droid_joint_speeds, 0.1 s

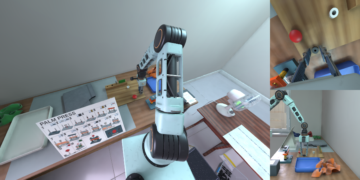R joints 17 49 15 101 -21 33 -81, 529 -52 33, 0 0 -100, 100 4 0, 38. Torso joints 406. Base. Camera -6 119 736, 62 -13 -78, -21 -98 0

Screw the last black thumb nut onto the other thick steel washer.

[0.00, 0.00, 0.00, 0.00, 0.00, 0.00, 0.00, 1.00, 0.000, 0.000, 0.000, 0.00]
